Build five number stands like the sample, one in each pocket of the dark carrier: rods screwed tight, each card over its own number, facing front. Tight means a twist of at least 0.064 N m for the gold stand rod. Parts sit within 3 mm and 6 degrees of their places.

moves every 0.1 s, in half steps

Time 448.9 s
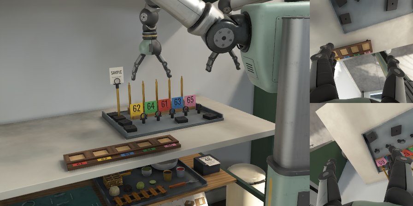C515 R581564641500600500400500491126t500425645i523574647m500574647r477574647e643474599 L494559578500600500600500508126t500576645i523426647m500426647r477426647e483463507

R503498497 L503498497
B499504500
B496515500
B492529500
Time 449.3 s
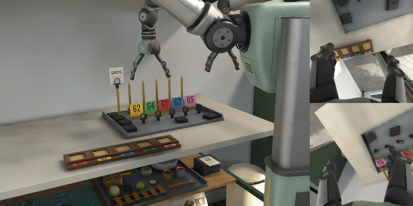C515 R579564640500600500400500492126t500425645i523574647m500574647r477574647e641474598 L491558577500600499600500507126t500576645i523426647m500426647r477426647e480464506

B489540500
B488544500
B489543500
B491536500
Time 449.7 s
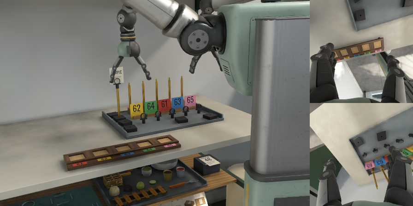C515 R557564632501600500400501491126t500425645i523574647m500574647r477574647e623474592 L470559569501600500600499508126t500576645i523426647m500426647r477426647e463464499

B494523500
hold
B500500503
B501498510
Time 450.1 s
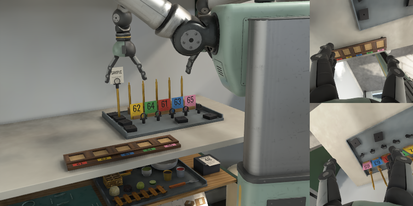C515 R556564632500600500400500491126t500425645i523574647m500574647r477574647e618473590 L469558568500600500600500508126t500576645i523426647m500426647r477426647e457463498

B500500517
L489502494 B500501523
B500501530
B500500536
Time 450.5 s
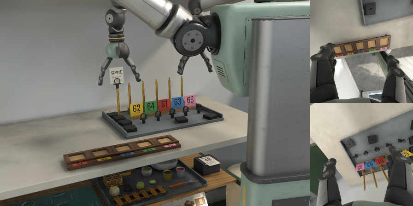C515 R543564628501600500401501483126t500425645i523574647m500574647r477574647e610474592 L461559558501600500599499516126t500576645i523426647m500426647r477426647e457464489

B500500542
B500500547
B500500553
B500500558
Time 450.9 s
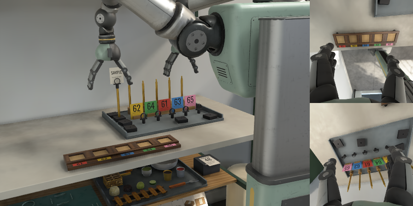C515 R525564621500600500405500469126t500425645i523574647m500574647r477574647e598474594 L455558540500600500595500530126t500576645i523426647m500426647r477426647e459463471

B500500564
B500500567
B500500572
B500500574
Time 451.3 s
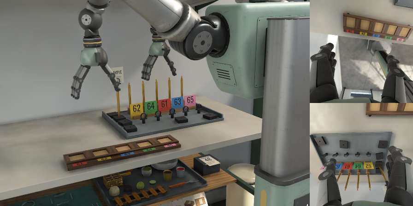C515 R500564605500600500414500450126t500425645i523574647m500574647r477574647e577474594 L448559511501600500587499549126t500576645i523426647m500426647r477426647e467464445

B500500578
B500500580
B500500582
B500500583
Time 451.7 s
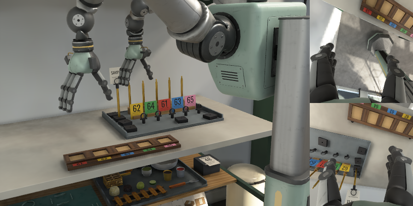C515 R476564580500600500428500430126t500425645i523574647m500574647r477574647e554474589 L448559477501600500572499569126t500576645i523426647m500426647r477426647e483463418

B500500584
B500500587
B500500586
B500500583
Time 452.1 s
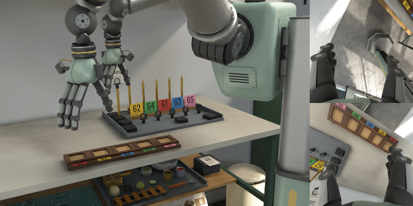C515 R458564549500600500449500414126t500425645i523574647m500574647r477574647e531474577 L458559442501600500552499585126t500576645i523426647m500426647r477426647e506464394

B500500583
B500500582
B500500579
B500500578
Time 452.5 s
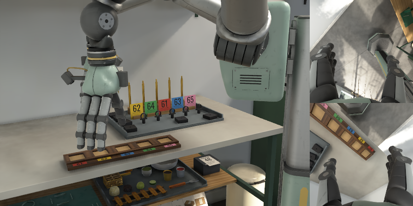C515 R449564516500600500471500404126t500425645i523574647m500574647r477574647e513474561 L475559412500600500530499595126t500576645i523426647m500426647r477426647e533464377

B500500575
B500500569
B500500566
B500500562
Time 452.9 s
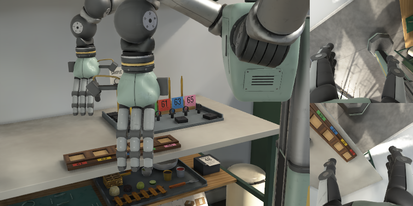C515 R448564487500600500491500400126t500425645i523574647m500574647r477574647e500474544 L494559390500600501509499600126t500576645i523426647m500426647r477426647e559464368

B500500558
B500500551
B500500545
B500500539
